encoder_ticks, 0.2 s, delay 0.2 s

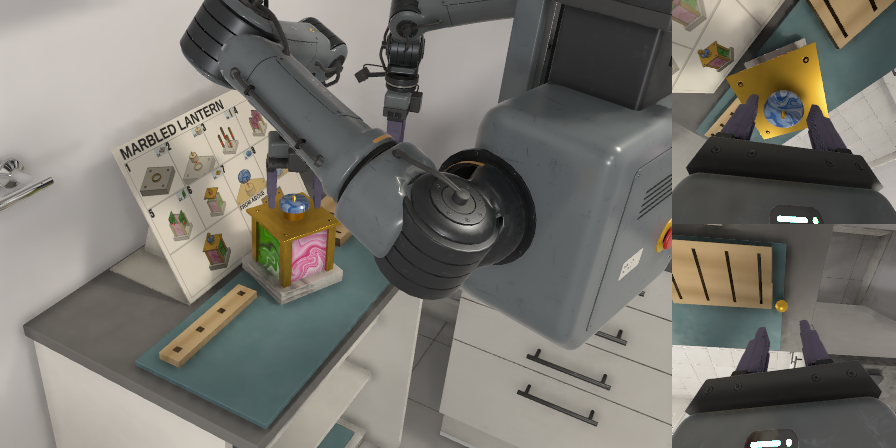R joints 112 38 -129 78 -69 22 -82, 574 -350 152, 0 0 -100, 50 -87 0, 44. L joints 113 6 -117 88 -66 23 -47, 500 9 175, 1 0 -100, -63 -78 -1, 69. Torso joints 597. Camera -307 769 824, 58 -62 -53, -71 -70 6
3325,2484,575,2939,1268,2300,1117,44,3329,2112,720,3051,1294,2306,1514,69,597

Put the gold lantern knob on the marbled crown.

3319,2483,573,2938,1275,2297,1050,44,3351,2118,732,3056,1279,2325,1512,70,596
